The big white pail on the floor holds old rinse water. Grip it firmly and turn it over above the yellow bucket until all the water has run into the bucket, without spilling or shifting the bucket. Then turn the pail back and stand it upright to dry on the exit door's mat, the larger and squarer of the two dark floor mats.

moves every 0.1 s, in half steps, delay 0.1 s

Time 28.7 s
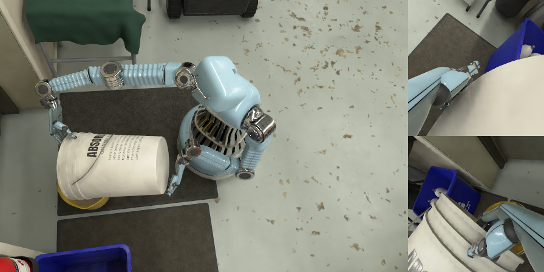C566 R404862391592514465466573441001t518580624i526600628m506594629r489599622l473612606e444819446 L500892354404528499478427565000t566367567i524376613m505371620r486379615l466394597e601880370

hold
hold
Li500503500l501501500
hold
hold
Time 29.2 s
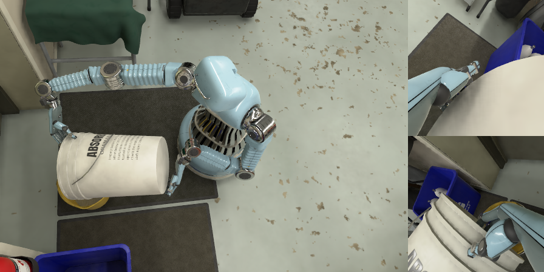C566 R404862391592514465466573441001t518580624i526600628m506594629r489600622l473612606e444819446 L500892354404528499478427565000t566367567i524376613m505371620r486379615l466394598e601880370

hold
Li500502499
hold
hold
hold
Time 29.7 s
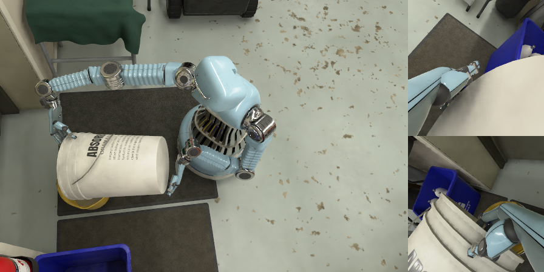C566 R404862391592514465466573441001t518580624i526600628m506594629r489600622l473612606e444819446 L500892354404528499478427565000t566367567i524377613m505371620r486379615l466394598e601880370

hold
hold
hold
Ll500502500
Li500503500
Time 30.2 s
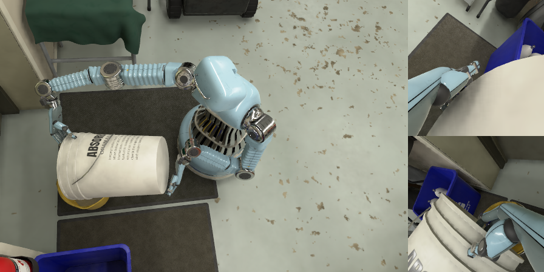C566 R404862391592514465466573441001t518580624i526600628m506594629r489600622l473612606e444819446 L500892354404528499478427565000t566367567i524376612m505371620r486379615l466394598e601880370

hold
hold
Li500502500
hold
hold
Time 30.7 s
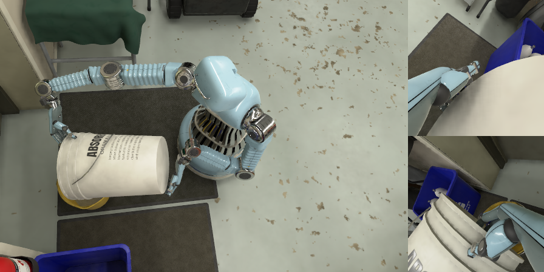C566 R404862391592514465466573441001t518580624i526600628m506594629r489600622l473612606e444819446 L500892354404528499478427565000t566367567i524377613m505371620r486379615l466395598e601880370

hold
Ll501501499
hold
hold
hold
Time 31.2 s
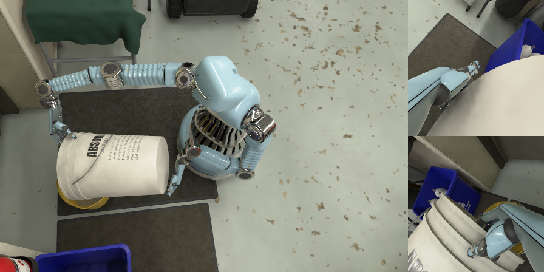C566 R404862391592514465466573441001t518580624i526600628m506594629r489600622l473612606e444819446 L500892354404528499478427565000t566367567i524377613m505371620r486379615l467395597e601880370

Li500501500
hold
Ll500500501
hold
hold
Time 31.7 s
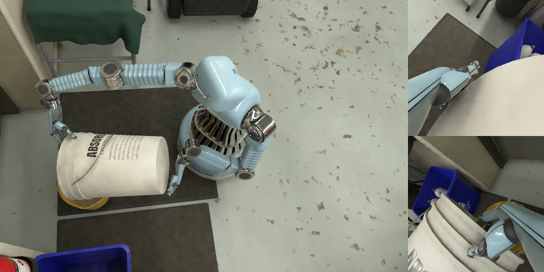C566 R404862391592514465466573441001t518580624i526600628m506594629r489599622l473612606e444819446 L500892354404528499478427565000t566367567i524376613m505371620r486379615l467394598e601880370

hold
Rt499509496i497488495r500498499l500499500
hold
Ll500502499
Li500503500
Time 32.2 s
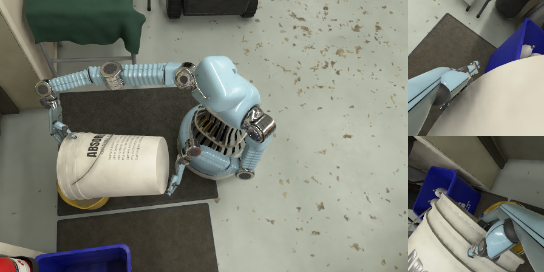C566 R404862391592514465466573441001t517580624i524600628m506594629r489599621l473612606e444819446 L500892354404528499478427565000t566367567i524376613m505371620r486379615l466394598e601880370

hold
hold
Li501503500
hold
hold
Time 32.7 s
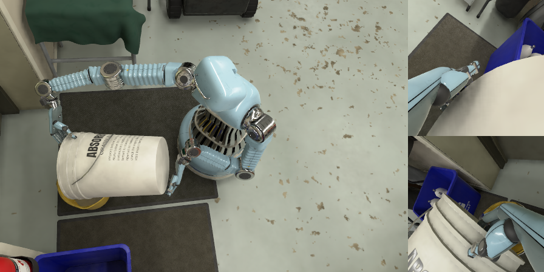C566 R404862391592514465466573441001t517580624i524600628m506594629r489599621l473611606e444819446 L500892354404528499478427565000t566367567i525376613m505371620r486379615l466395597e601880370

hold
Ll500500501
hold
Li499502500
hold
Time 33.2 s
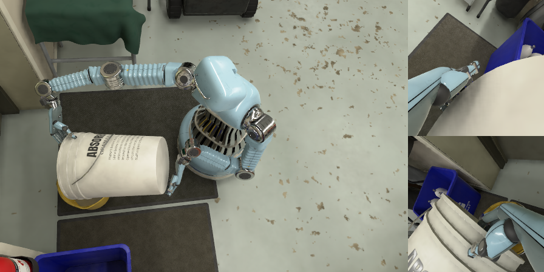C566 R404862391592514465466573441001t517580624i524600628m506594629r489599621l473611606e444819446 L500892354404528499478427564000t566367567i525377613m505371620r486379615l466394598e601880370

hold
Li500503499
Ll501501499
hold
hold
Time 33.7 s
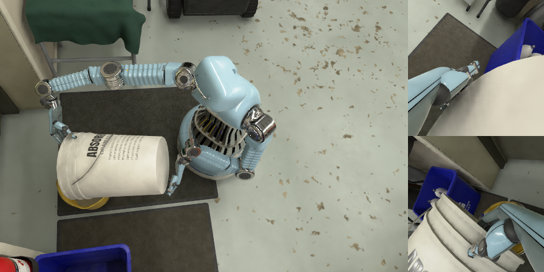C566 R404862391592514465466573441001t517580624i524600628m506594629r489599621l473611606e444819446 L500892354404528499478427564000t566367567i524377613m505371620r486379615l466394598e601880370

hold
hold
hold
R495494491505494504500 L505510513505496502500
R502486486509490509500 L512522532510492507500
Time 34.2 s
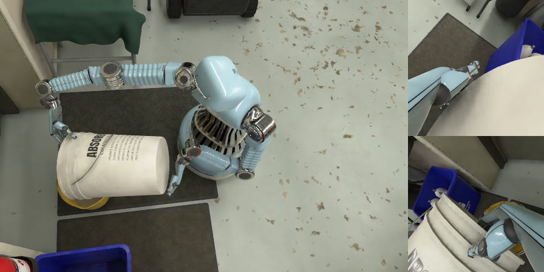C566 R404862391593515465466573441001t517580624i524600628m506594629r489599621l473611606e444819446 L500892355404528499478426564000t566367567i524377612m505371620r486379615l467394597e601880370

R512476479514486513500 L515538553516486514500i501502500
R521466474520484518500 L515548568520482518500l500501501
R529450469521484521500 L515544568521484521500
R538438474520486523500e501432555 L514532561521486521500l499501501
R542422480518490524500e505424557 L510508551519490522500
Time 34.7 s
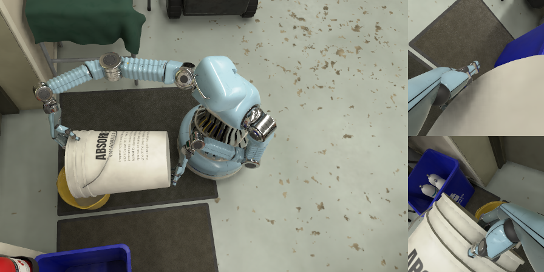C566 R411852385593534483463578449001t517580624i524600628m506594629r489599621l473611606e444810451 L504902370401513489483414548000t566367567i525376612m505371620r486379615l467394598e610882385

R542406484512492521500e511424553 L506484540515492520500
R546404481506490520500 L506478525509492519500i499503500l500500499
R548408471499488522500 L503480512502490521500
R554418454495484520500 L506486492495486520500l501500499
R556430440493482519500 L507492475493484519500i500504501
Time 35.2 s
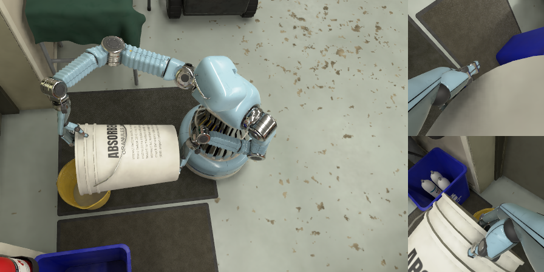C566 R424828380584554495451572451001t517580624i524600628m506594629r489599621l473611606e445795459 L506897378402494480498408539000t566367567i524376612m505371620r486379615l466394597e618880395

R560436435491484520500 L507496466493484519500e522494506
R567436440491486520500 L502496461493486521500
R571434447490486522500 L497498459491486524500
R570434448489486524500 L490502454493488525500
R571434451490490526500 L487500448493492525500
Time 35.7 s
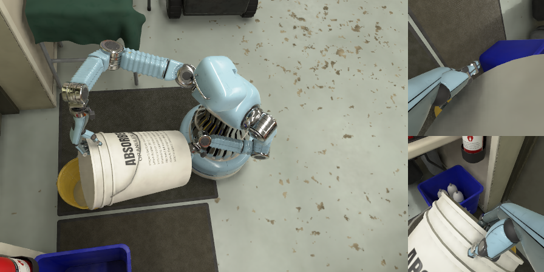C566 R442811364571570502445557439001t517580624i524600628m506594629r489599621l473611606e444791452 L507895367410471467511412546000t566367567i524377613m505371620r486379615l466394597e622879396

R573434452490492526500e503468470 L484496438490492526500i500503500l500501501
R574436448490492526500 L481494432490492526500
R575440446489494528500 L476494427492494527500
R575446442489494528500 L471496423492494527500e477506468
R573450441491494529500 L466498425494494528500i500502499e466508463
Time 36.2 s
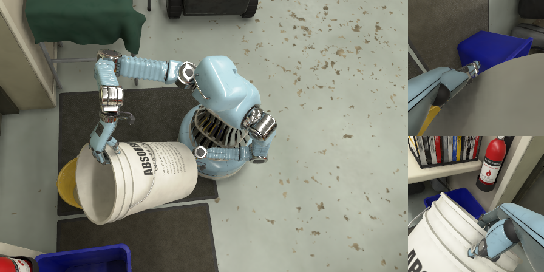C566 R462794350549587500437536431001t517580624i524599628m506594629r489599621l473611606e444785437 L502892349424446465531422555000t566367567i524378613m505371620r486379615l466394598e619880391

R570462442495494531500 L452504432497494531500e449508463
R566476447496494533500e529452432 L434510441498494532500i500501500e426506460
R552490458498496534500e529448456 L416518457501494531500e455500479
R539502472498496532500e525452474 L405524472501496531500l500500499e382494466
R532502482497496530500e522456486 L403526476500494529500i501500500e368478462
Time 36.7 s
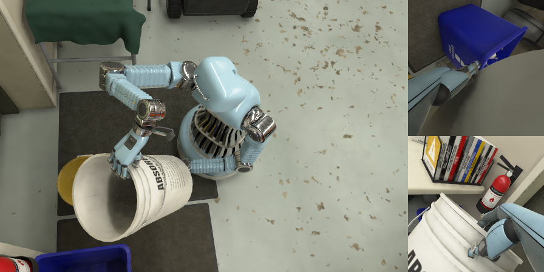C566 R479788336520598500433513427001t517580624i524599628m506594629r489599621l473612606e451775417 L486893334446424464551436558000t566367567i524378613m505371620r486379615l466395598e600883379

R533492486495496526500e522454490 L415522474499496526500i500499500e370466476
R535476492493496519500e524450496 L458534485500496515500i500498500
R534458498495498511500e529442498 L505546498499496506500
R512460512e514454522 L546542495499496502500
R477480527497504501500e495476544 L572530482500494500500
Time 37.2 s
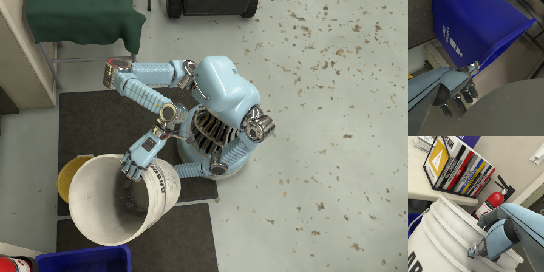C566 R487783335501600496434498425001t517579624i524599628m506594629r489599621l473612606e457764413 L476900330462414466560449562000t566366567i524377613m505371620r486379615l466395597e570875374

R448502538498506499500e481496562 L588522472503490499500
R440510545500506500500e472510571 L594512468500488500500
R435518550499506502500e473514578 L598506468498488499500
R431524550499506502500e477516584 L601506467500486500500
R431532550500506500500e481522586 L601506467499486502500
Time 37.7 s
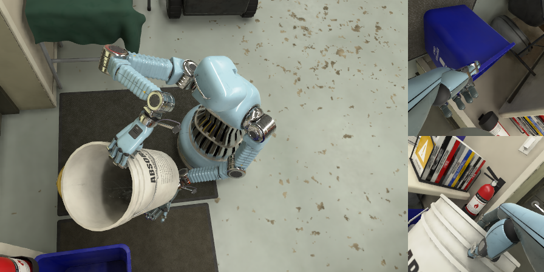C566 R472786346502600495430498429001t517579624i524599628m506594629r489599621l473612606e452765428 L502903322465415461552448567000t566366567i524377613m505371620r486379615l466395597e591880372

R435540547500506500500e487522586 L601506467499486502500
R438548544499506502500e491524586 L598502468499488502500
R441556543499506502500 L595498466497488501500
R443570542500506500500 L593500465498486499500
R446576541500506500500 L592502467500486500500
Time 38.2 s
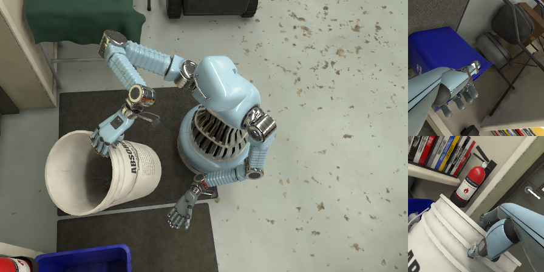C566 R454800360501600496426498433001t517579624i524599628m506594629r489599621l473612606e448773450 L529903313470414458544448573000t566366567i524377613m505371620r486379615l466395597e612879371

R456564535 L577502471499490502500
R468548527499502502500 L556504477499492502500
R483526514499502502500 L531506486
R494506504
hold
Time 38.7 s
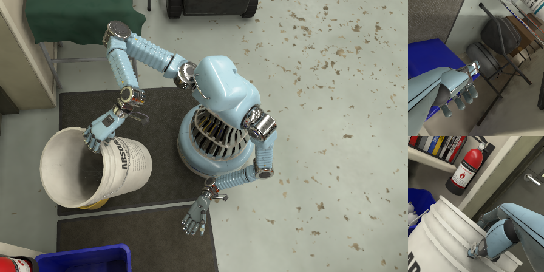C566 R446815367501600496424498435001t517579624i524599628m506594629r489599621l473612606e450778465 L545903307473414456539448576000t566366567i524377613m505371620r486379615l466395597e623877371

hold
hold
hold
R498496499 L499502502
R498494499
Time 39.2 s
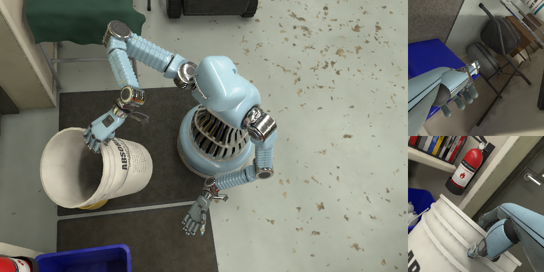C566 R446814367501600496424498435001t517579624i524599628m506594629r489599621l473612606e450778465 L545903307474414456539449577000t566366567i524377613m505371620r486379615l466395597e623877371

Rt499511496i499489496m500494497l499499500 L500504500
hold
hold
hold
hold
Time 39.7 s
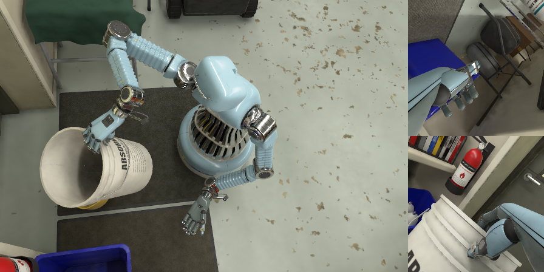C566 R446814367501600496424498435001t517579625i524600629m507594629r489599621l472612606e450778465 L545903307474414456539448577000t566366567i524377613m505371620r486379615l466395597e623877371

Re502506510
hold
Re498514508
hold
Re497518507
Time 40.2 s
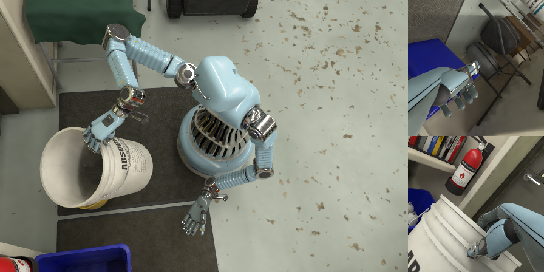C566 R446814367501600496424498435001t517579625i524600629m507594629r489599621l472612606e449781464 L545903307474414456539449577000t566366567i524377613m505371620r486379615l466395597e623877371

Re496522505
Re496520498
R500494496e493526497
Re493538492
Re491544485
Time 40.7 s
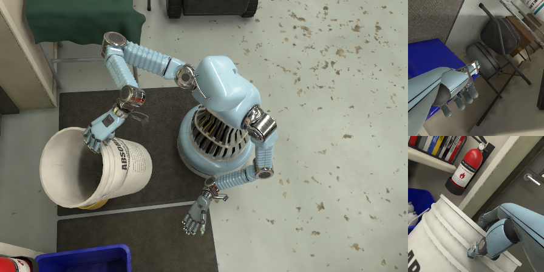C566 R446814367501600496424498435001t517579625i524600629m507594629r489599621l472612606e446790461 L545903307474414456539448577000t566366567i524377613m505371620r486379615l466395597e623877371

Re490554478
Re493544481
hold
hold
R483496514
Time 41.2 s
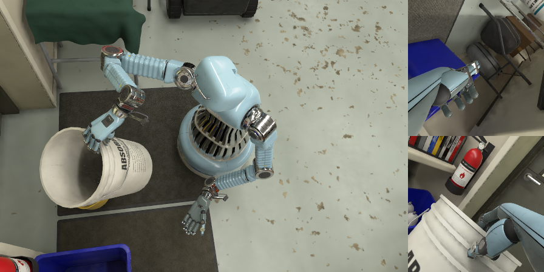C566 R445814367501600496424498435001t517579625i524600629m507594629r489599621l472612606e444803455 L545903307474414456539448576000t566366567i524377613m505371620r486379615l466395597e623877371

R464496530
R451496550499502502500e519504575
R442498564e521538569
R434500571499502502500
R431500574499504502500
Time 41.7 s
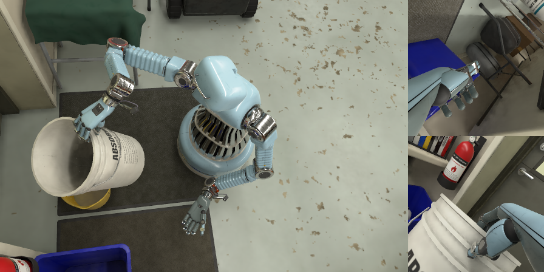C566 R434815380501600495424498435001t517579625i524599629m507594629r489600622l472612606e447806469 L545903307474414456539449576000t566366567i524377613m505371620r486379615l466395597e623877371

R429496578
R430496580501504503500
R436500583
R443506582499504502500
R445510582500504500500r499499500
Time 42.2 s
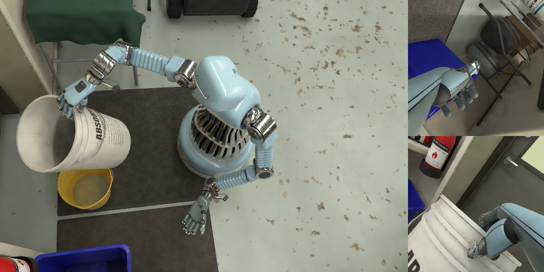C566 R415815403501600495422497437001t517579625i524600629m507594629r489599622l472612606e454823479 L545903307474414456539449577000t566366567i524377613m505371620r486379615l466395597e623877371

R442512583
R438514582501504503500
R437518579
R442524579
R446530581499502502500
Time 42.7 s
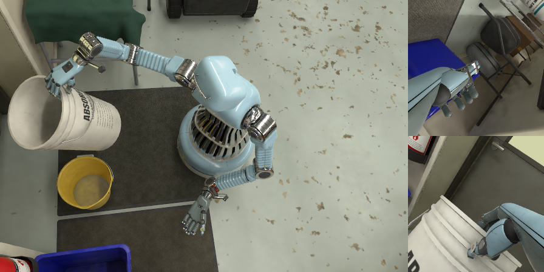C566 R398820426501600495420498439001t517579625i524600629m507594629r488600622l472612606e460831485 L545903307474414456539449577000t566366567i524377613m505371620r486379615l466395597e623877371

R447538581499504502500
R448544580
R453556573
R459566565499502502500
R463574556
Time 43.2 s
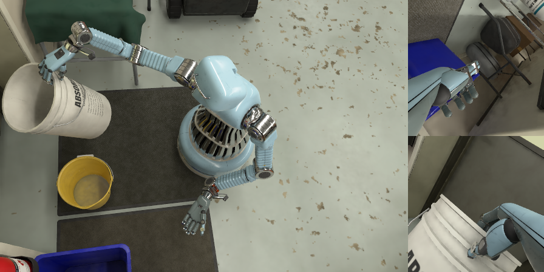C566 R385834449501600494419498441001t517579625i524600629m507594629r488600622l472612606e466837489 L545903307474414456539449577000t566366567i524377613m505371620r486379615l466395597e623877371

R468578547501502503500
R476584533
R486592522
R490598513
R493602506
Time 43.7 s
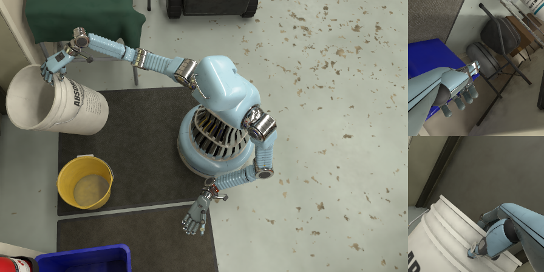C566 R378859461501600495419498442001t517579625i524600629m507594629r488600622l472612606e471845489 L545903307474414456539448577000t566366567i524377613m505371620r486379615l466395597e623877371

R498602499
R503598499
R503590497e524536482
R502580496
R501564494
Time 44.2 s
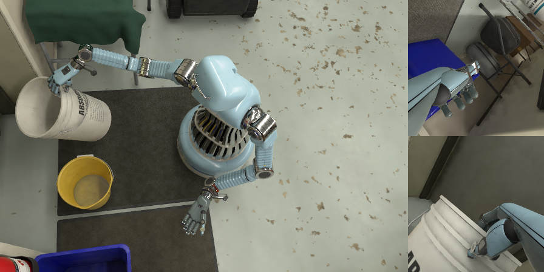C566 R378888462501600495419498442001t517579625i524600629m507594629r488600622l472612606e477856484 L545903307474414456539448577000t566366567i524377613m505371620r486379615l466395597e623877371

R502550496
R501536498
R502530501
R513518506498500504500
R528510515497500507500
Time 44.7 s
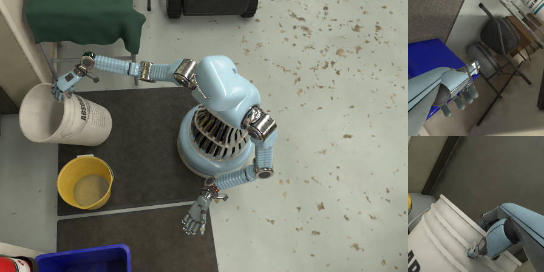C566 R378900462500600495419497442001t517579625i524600629m507594629r488600622l472612606e479859481 L545903307474414456539449577000t566366567i524377613m505371620r486379615l466395597e623877371

R546516523495500511500
R561518530492500514500
R573522533491500516500
R576524535491500516500
R576528535491500516500
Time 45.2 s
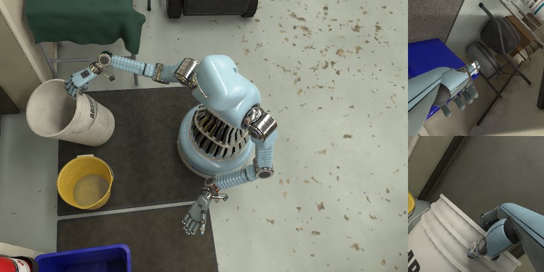C566 R393902470487599489420483443001t517579625i524599629m507594629r488600622l472612606e496867485 L545903307474414456539449577000t566366567i524377613m505371620r486379615l466395597e623877371

R574530536490500517500
R575532534490500517500e577522487
R575534532490500517500
R572536531490498517500
R569542532490498517500
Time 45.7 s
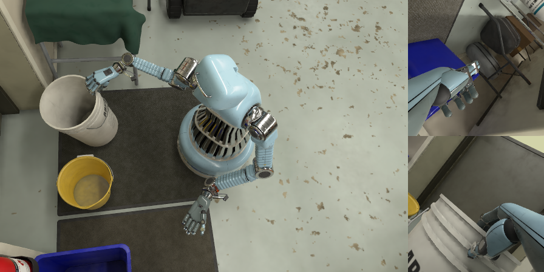C566 R414909479471594480424465445001t517579625i524599629m507594629r488600622l472612606e518874482 L546903307474414456539449577000t566366567i524377613m505371620r486379615l466395597e622877371

R567544531490500517500
R566546528493500516500r501498500l501498500
R561544526493498516500
R553540524492498514500
R538532517493498510500
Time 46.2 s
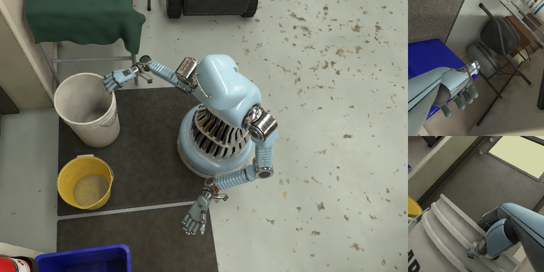C566 R431920488456586474431449449001t517579625i524599629m507594629r489599622l473612606e527876479 L545903307474414456539448577000t566366567i524377613m505371620r486379615l466395597e622877371

R524522509495498506500
R514514502
hold
R503512497
L498504499
